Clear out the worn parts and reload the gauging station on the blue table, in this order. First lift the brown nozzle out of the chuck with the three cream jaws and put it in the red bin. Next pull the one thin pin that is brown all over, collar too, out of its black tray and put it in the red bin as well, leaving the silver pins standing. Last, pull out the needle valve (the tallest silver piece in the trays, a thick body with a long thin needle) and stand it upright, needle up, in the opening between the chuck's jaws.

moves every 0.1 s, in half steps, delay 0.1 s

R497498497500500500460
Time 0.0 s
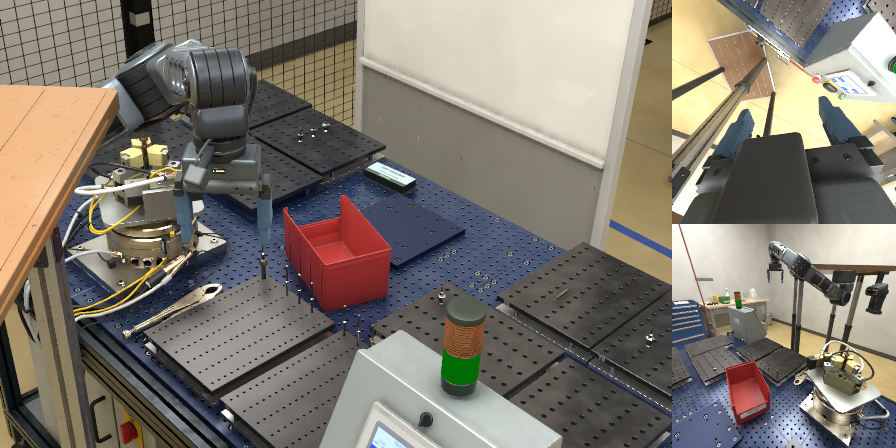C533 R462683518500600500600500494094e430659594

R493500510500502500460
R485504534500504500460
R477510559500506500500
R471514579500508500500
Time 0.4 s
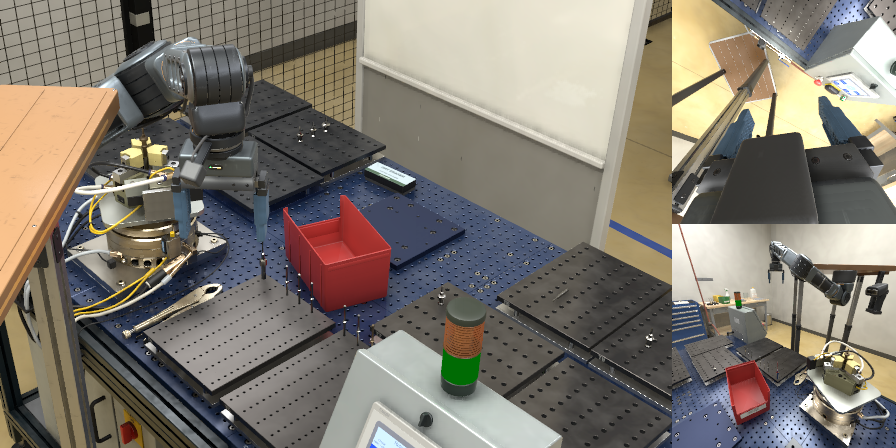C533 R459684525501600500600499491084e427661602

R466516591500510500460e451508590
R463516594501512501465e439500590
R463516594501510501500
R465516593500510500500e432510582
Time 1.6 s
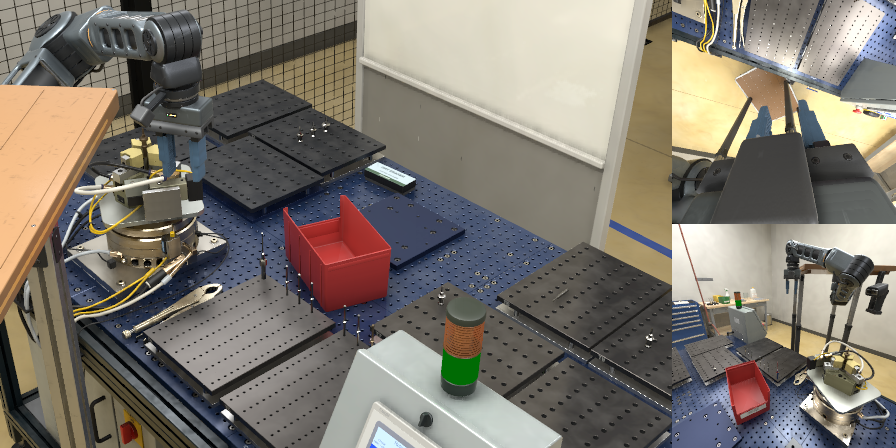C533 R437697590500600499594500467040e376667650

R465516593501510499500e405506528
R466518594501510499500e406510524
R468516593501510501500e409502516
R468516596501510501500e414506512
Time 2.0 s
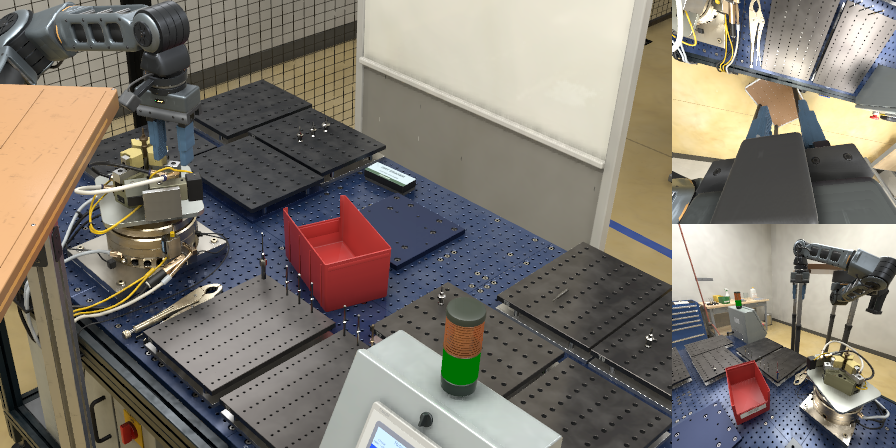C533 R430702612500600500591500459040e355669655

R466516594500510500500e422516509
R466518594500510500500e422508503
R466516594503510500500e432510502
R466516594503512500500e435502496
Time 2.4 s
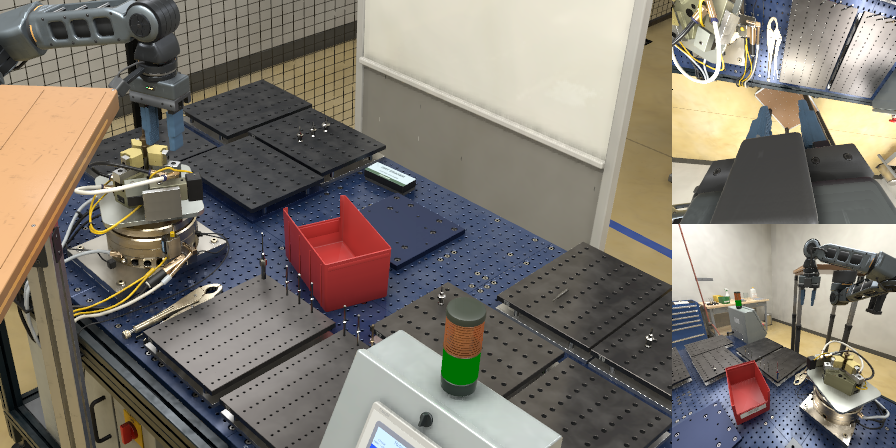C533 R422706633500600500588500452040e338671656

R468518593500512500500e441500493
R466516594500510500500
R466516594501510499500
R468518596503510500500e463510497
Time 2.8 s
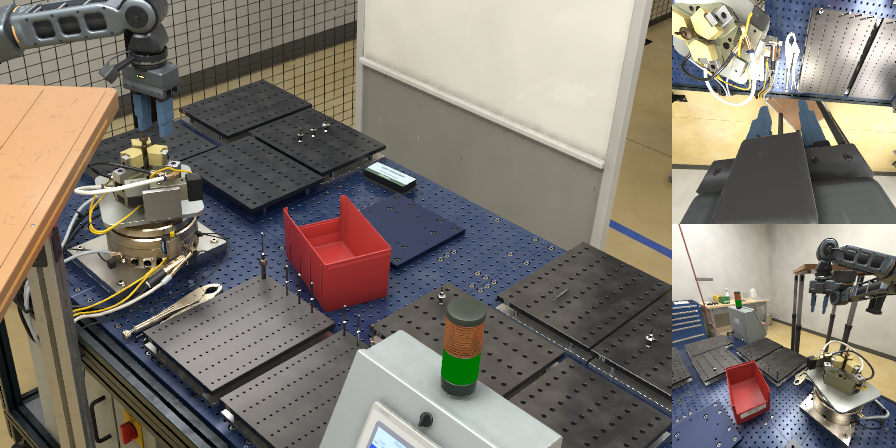C533 R415711655501600499583499445040e327675656

R468518593501510501500e469492491
R468516593501510501500e476504495
R468516596501510499500
R468516596501512499500
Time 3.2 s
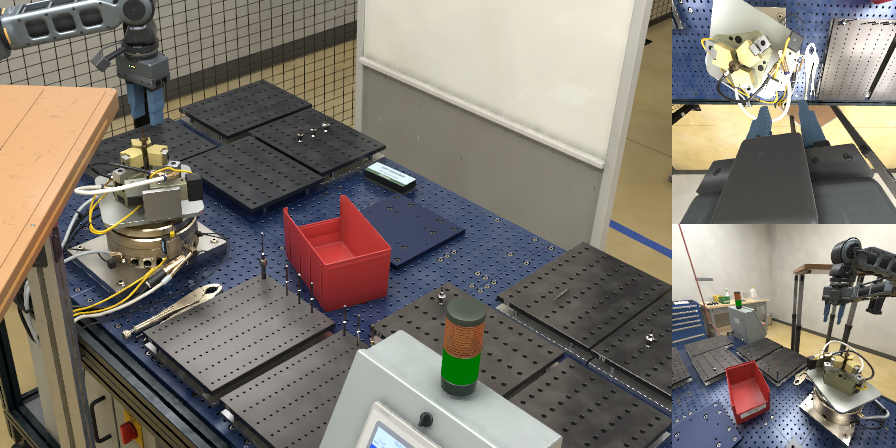C533 R407715677500600499579499438040e322676655

R469520591503510500500
R473526582503508500500
R482532559501506501500
R491536531501504501500
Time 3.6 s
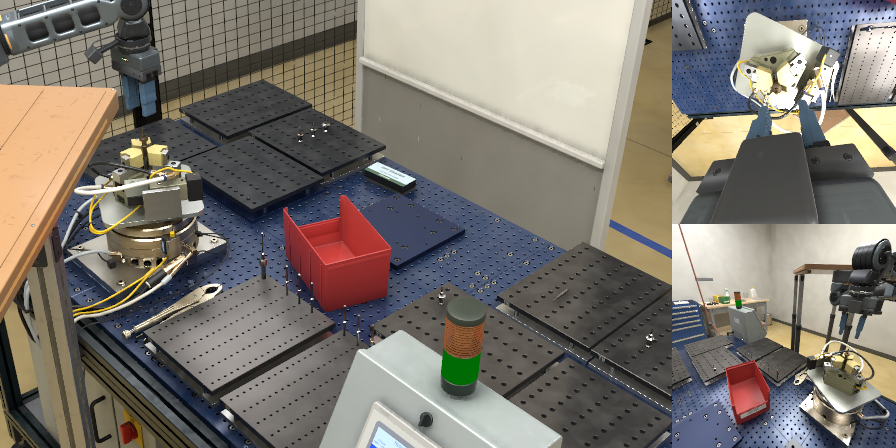C533 R401722695500600499575500433040e322682656

R500526508
R500510500
hold
hold
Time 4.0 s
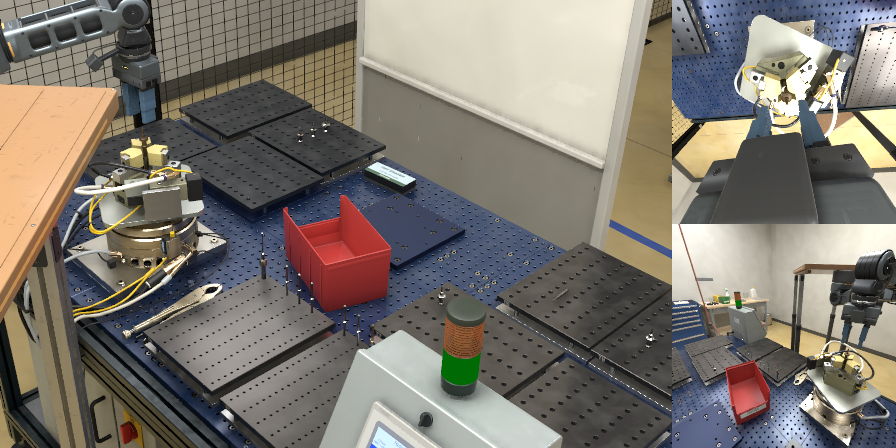C533 R401725696500600500574500433040e321684657

hold
hold
R501496496
R500494494
R500492494
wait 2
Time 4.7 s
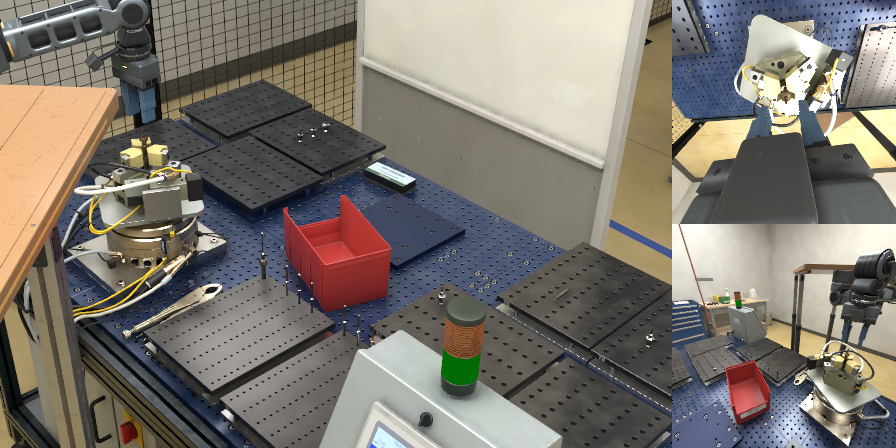C533 R401725696500600500574500433040e321683657

hold
R501518496
R501540496
R500552494
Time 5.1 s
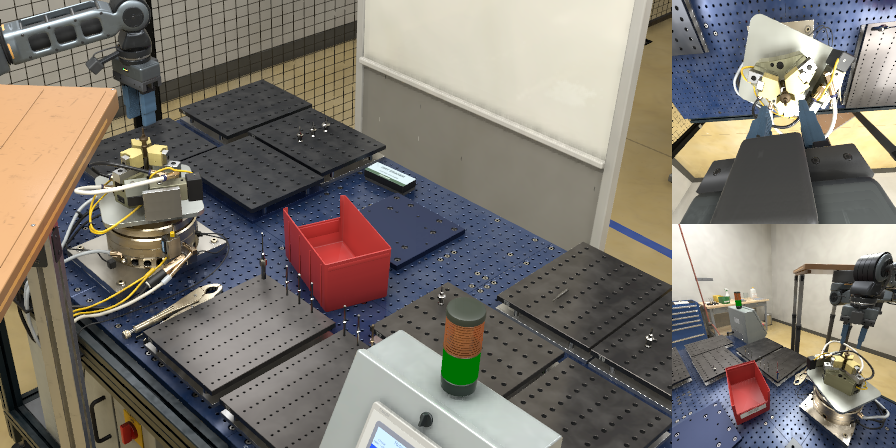C533 R401730696500600500574500433040e321686657

R502554493
R500548494
R500530497
R500514497
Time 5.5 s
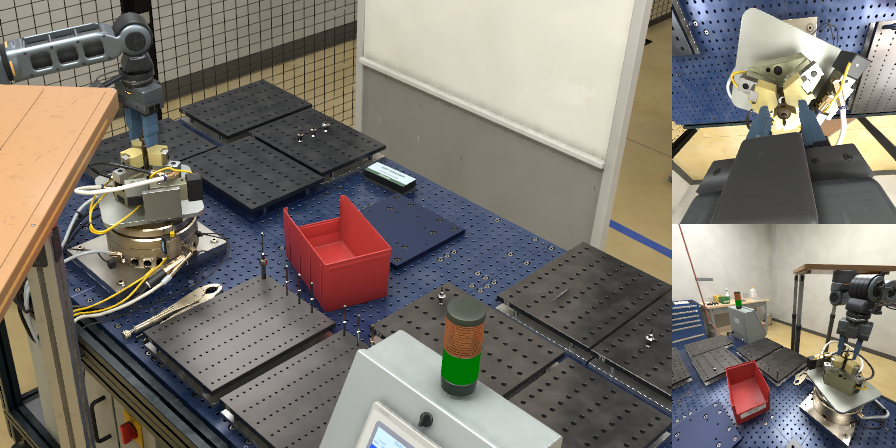C533 R401740695500600500574500433040e319692658

hold
hold
R501496499499500499473
hold
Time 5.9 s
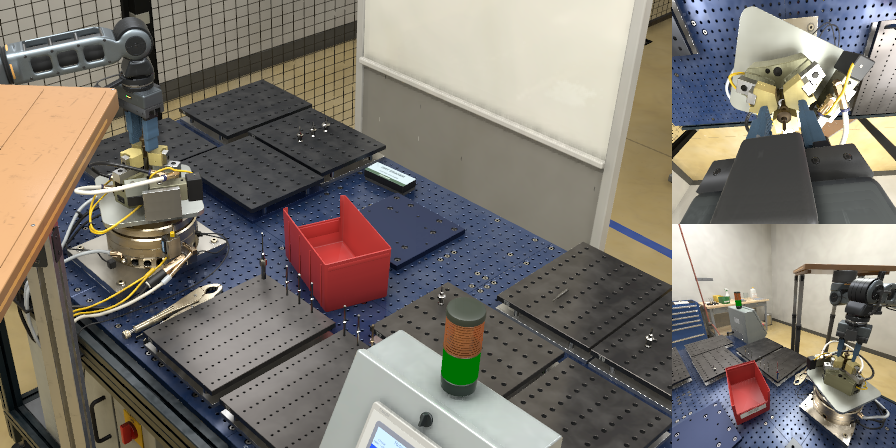C533 R401741695500600500574500433040e319692658

R500498497500500500500
hold
hold
hold
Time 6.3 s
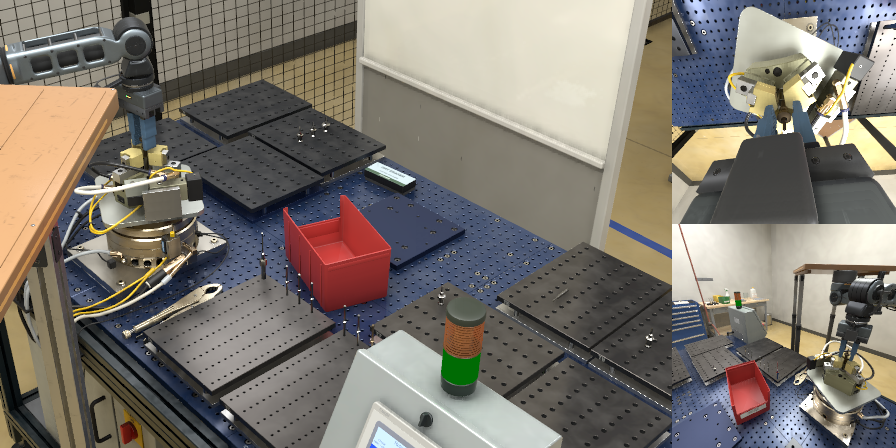C533 R401741695500600500574500433018e319692658

hold
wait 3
R500476497
R501454499
R503438497
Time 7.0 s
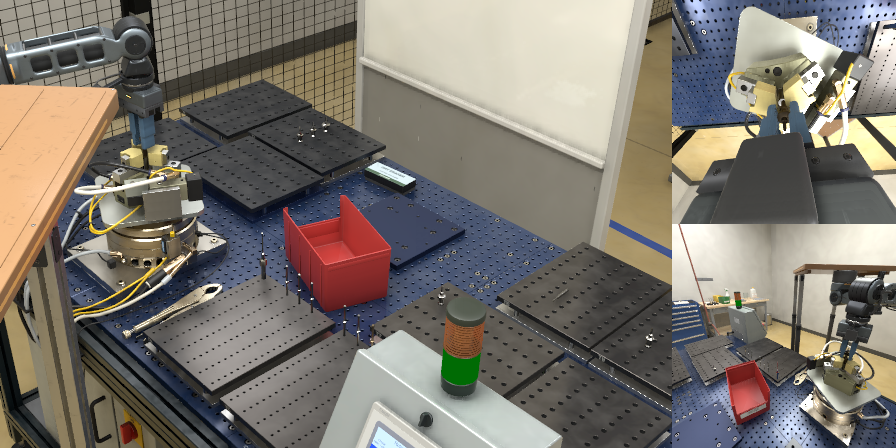C533 R401738695500600500574499433018e320690657

R509432494
R534430489501500499500
R562438484504500496500
R587460477507502496500
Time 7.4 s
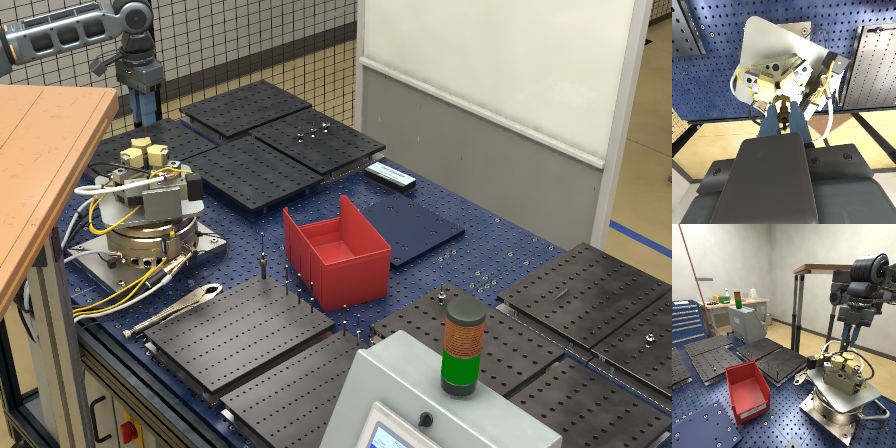C533 R407724694501600500574499433018e326682658

R601484475507502496500
R605500473506500494500
R604508472506500494500
R601516475506500494500
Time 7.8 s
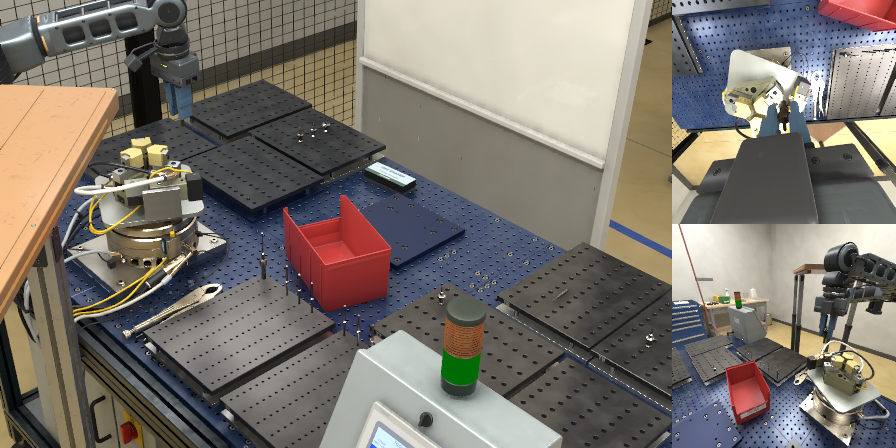C533 R428721689505600505574500432018e343681659

R601522475506500494500
R597530476506502494500
R591538476506502494500
R588548476506500494500
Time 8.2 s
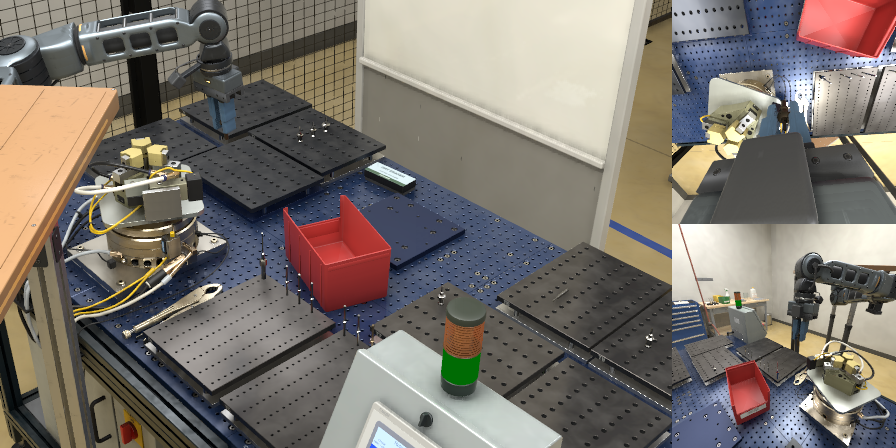C533 R450728684508599509573500432018e360684659

R587556477506500494500
R585556479506500494500
R584558477506502494500
R582558479506502494500
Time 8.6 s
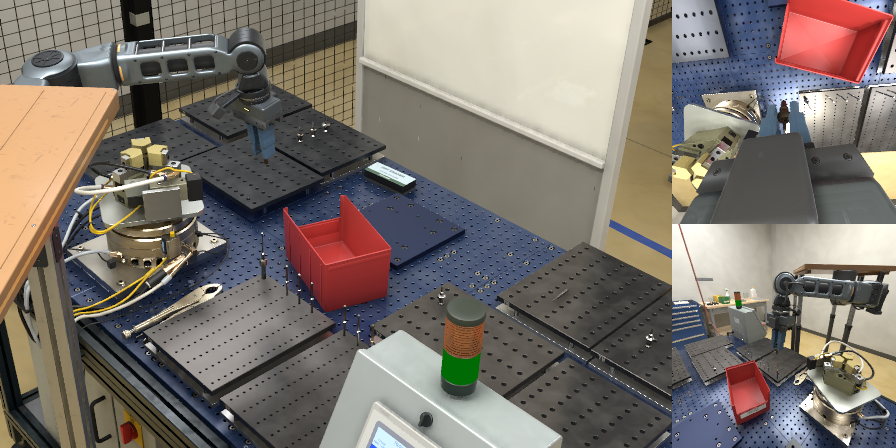C533 R470740679512599512573500431018e376691656

R582560479506500494500
R582560479506500494500
R580558479506500494500
R578556480504500496500
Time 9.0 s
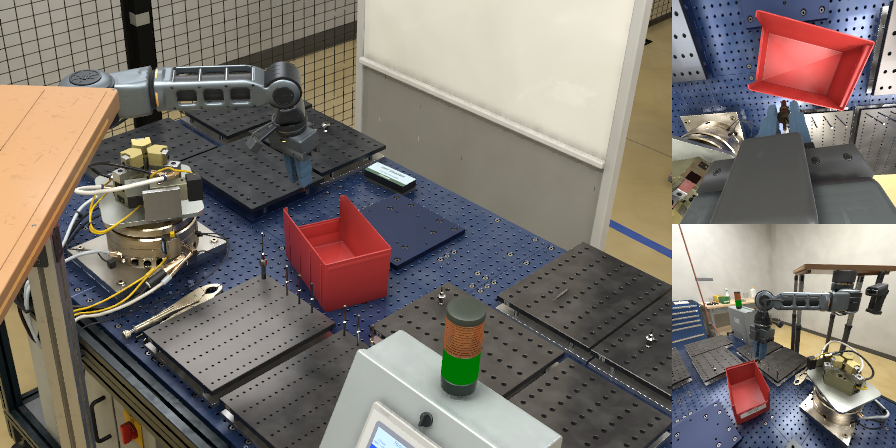C533 R488754674515598516572500431018e392699650

R574552481504500496500
R558540485504502496500
R535526491
R517510495503500497500
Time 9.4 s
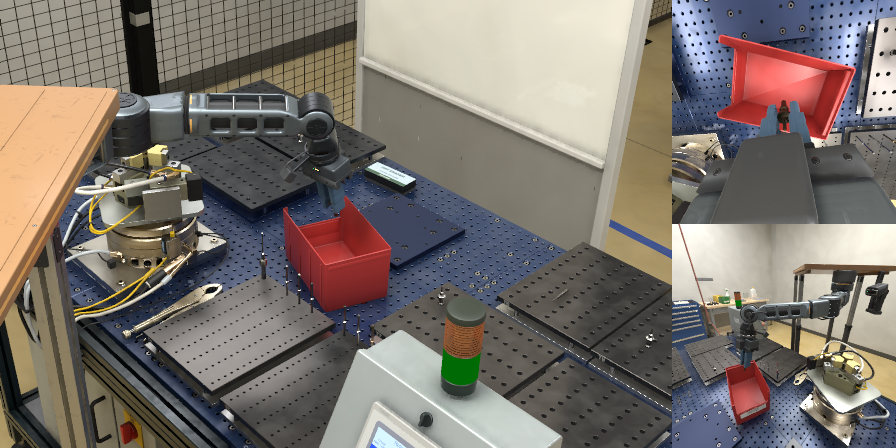C533 R503765671517597518572500430018e405704642

hold
hold
hold
hold
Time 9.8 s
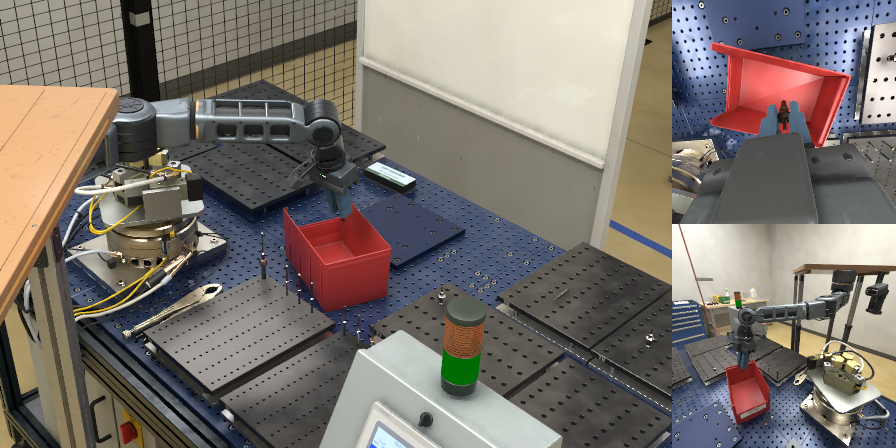C533 R504766671518596519572500431018e405705642

hold
hold
R494496500
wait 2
R499496499
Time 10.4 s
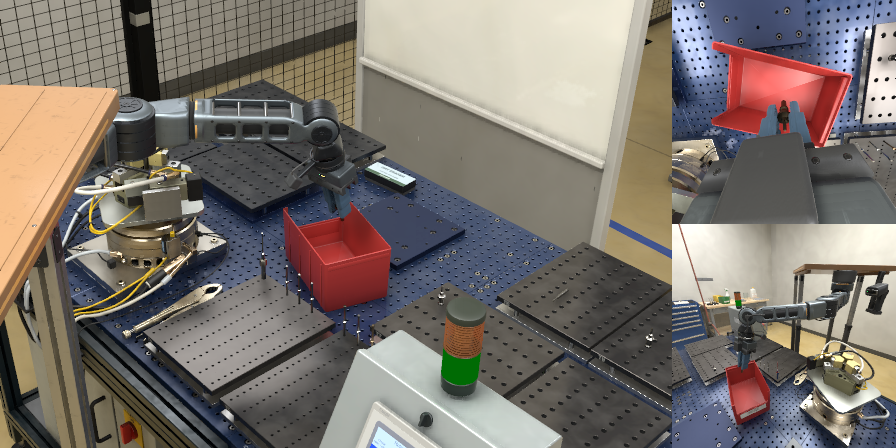C533 R504766671518596519572500431018e405705642

hold
R497504497
R499522499
R500542500
R501558499
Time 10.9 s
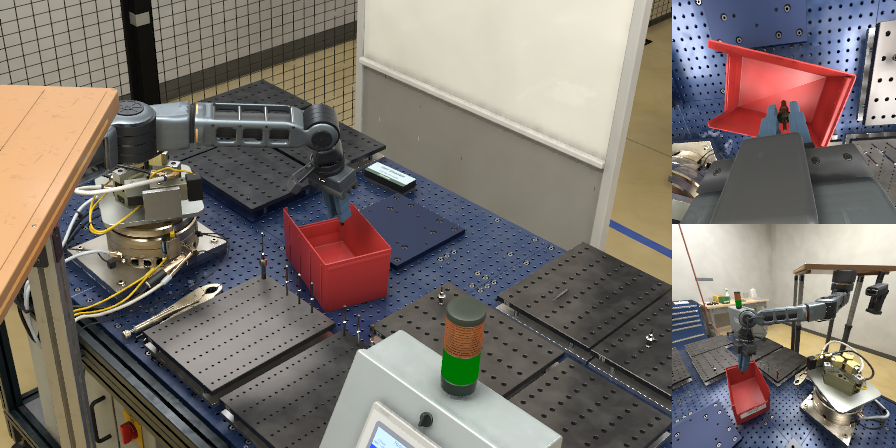C533 R504772671518597519572500431018e405707642

R501570499500500500500
R503574497
R501570496
R499564499
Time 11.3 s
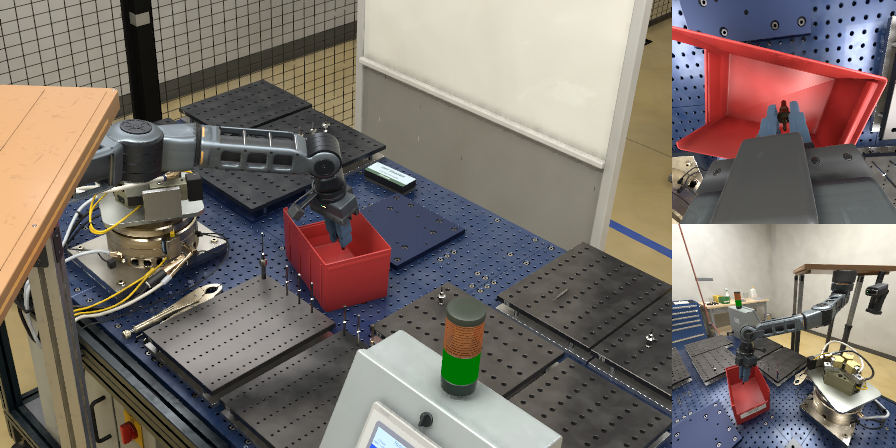C533 R505788671518597518572500431018e408716639

R500554500
R499540499
R499524499500500500515
R499508499500500500512
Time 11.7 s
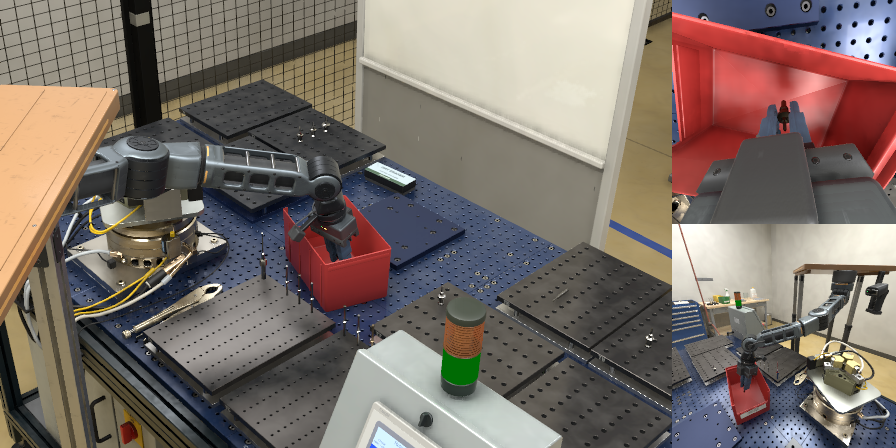C533 R505799671518597518572500430018e410722636

hold
hold
hold
hold
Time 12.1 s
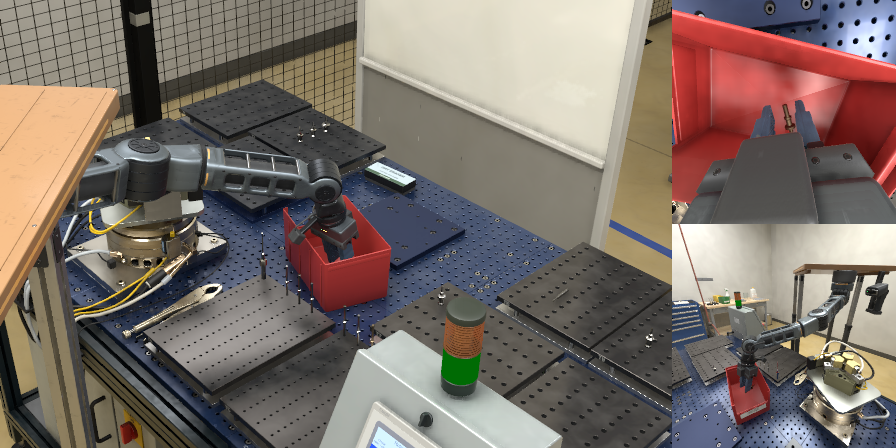C533 R505799671518597519572500430030e410722636

hold
hold
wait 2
R500496497
hold
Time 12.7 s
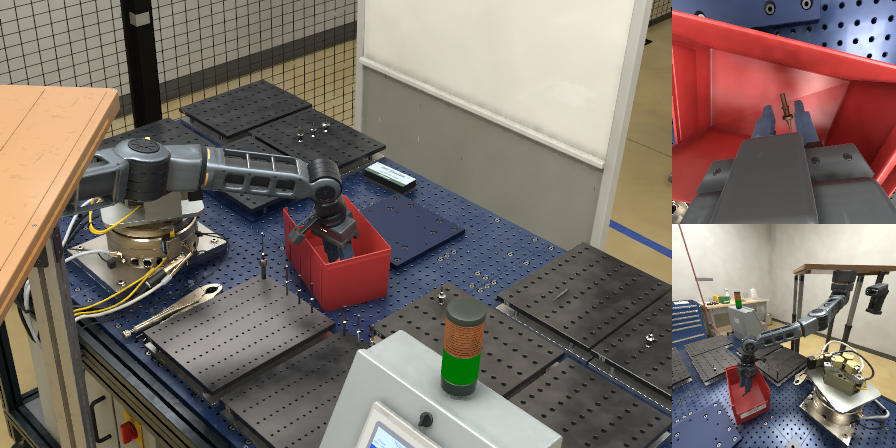C533 R505799671518597519572500431030e410722636

hold
hold
R497474497500500500492
R497448497
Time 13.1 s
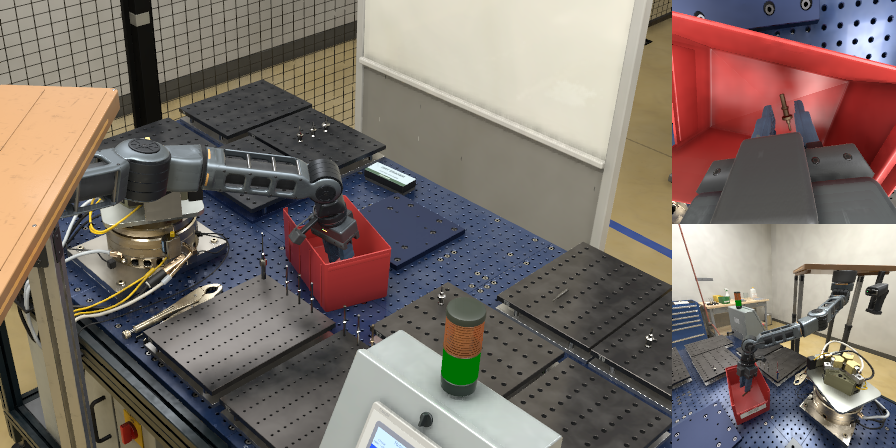C533 R505797671518597518572500431030e410721636

R499420496
R500408489e490462515
R503404475500502500500e488458514
R506412458501506499500
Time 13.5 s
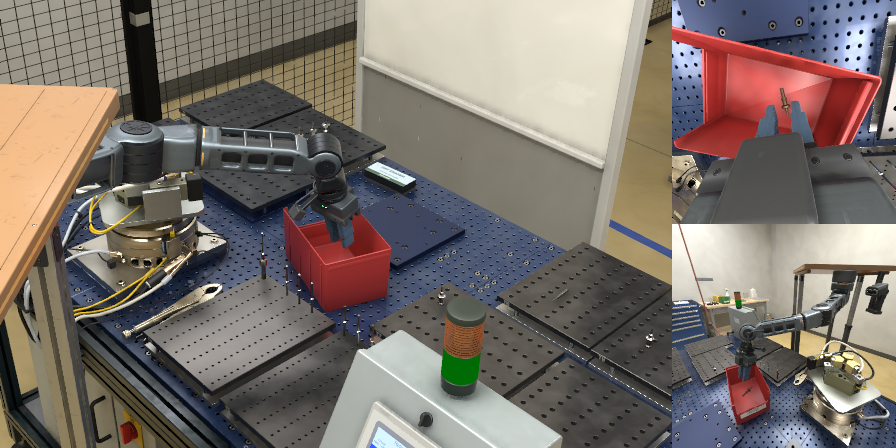C533 R506779668518597519571500430022e407712640

R511442434501510499500
R515472410501512499500
R518492398501512499500
R517498400501512499500
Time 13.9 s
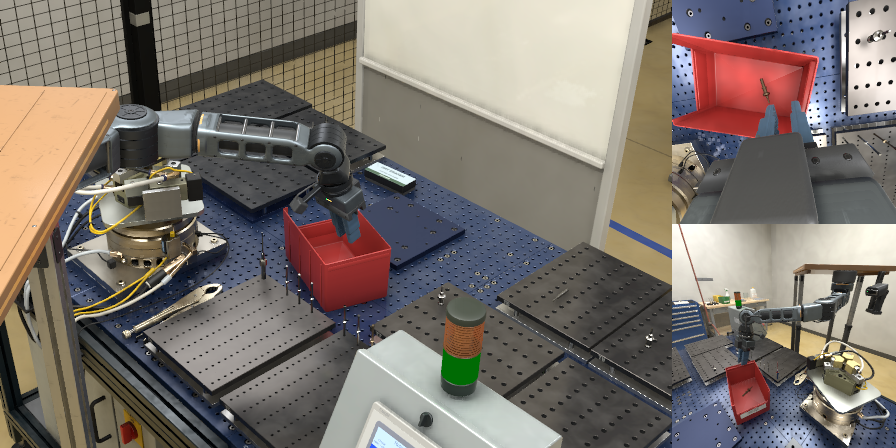C533 R509771651521596519566500425022e407707641

R518502398501512496500
R517502400501512496500
R518500396500512497500
R518500398501512499500
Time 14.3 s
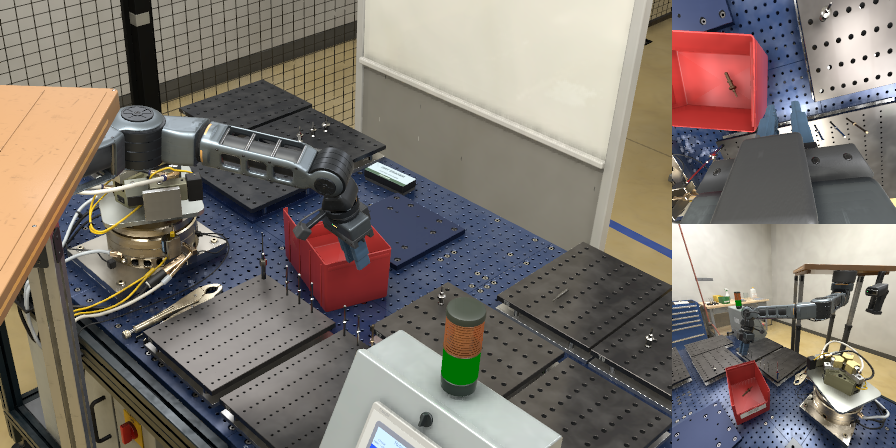C533 R513772628525595517558500419022e411707637

R517502400503512497500e532508472
R517502400503512497500e530512471
R517502403501512496500
R514500408500512497500
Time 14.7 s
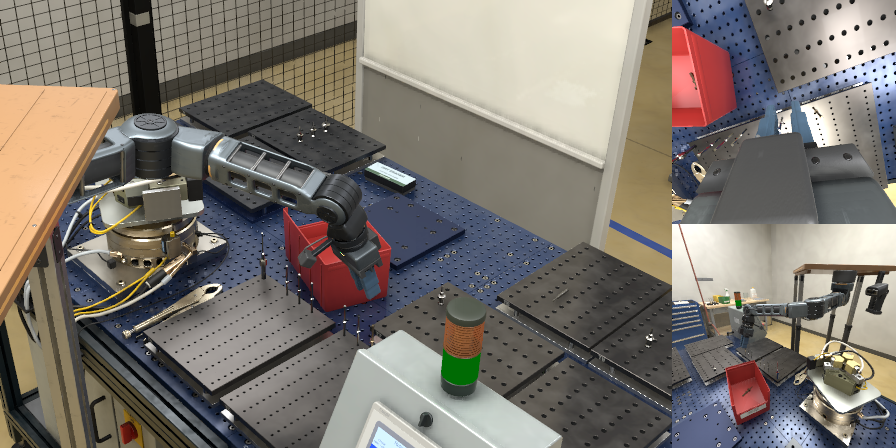C533 R518774607529594517551500414022e418708631

R511498431501510499500
R508498451501506499500
R503498475
hold
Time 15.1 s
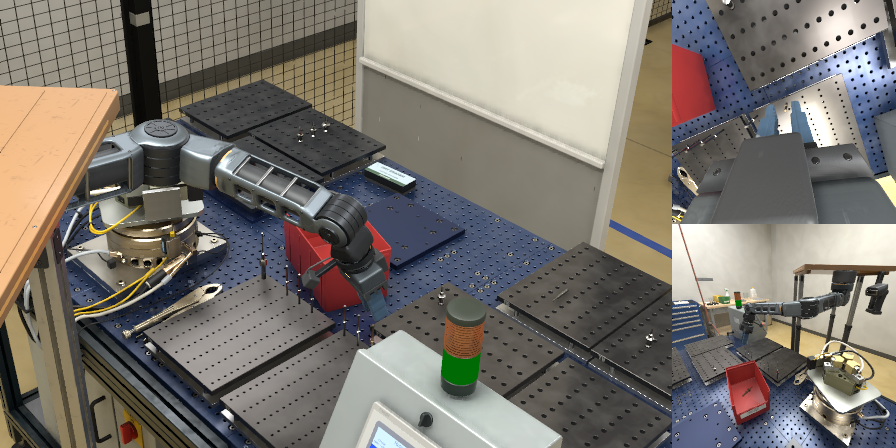C533 R520774596530594516546500411022e422708626

hold
hold
R497514500
R499534501
R499544504
